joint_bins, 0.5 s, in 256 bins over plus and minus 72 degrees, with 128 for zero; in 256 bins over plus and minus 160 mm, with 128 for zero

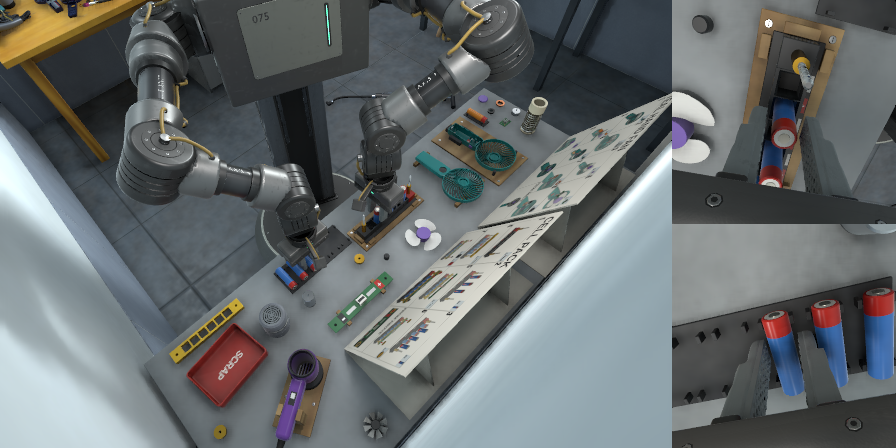R joints 97 12 -127 104 -54 -1 -23, 474 -126 17, 0 0 -100, 38 -92 0, 24. L joints 102 6 -121 111 -58 1 125, 438 71 66, 0 -1 -100, -92 -39 0, 28. Torso joints 728. Base. Camera 944 -168 924, -51 13 -85, 35 94 -6

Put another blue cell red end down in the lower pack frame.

131 129 129 130 127 130 129 0 131 129 130 130 127 130 129 64 128 128 128 128
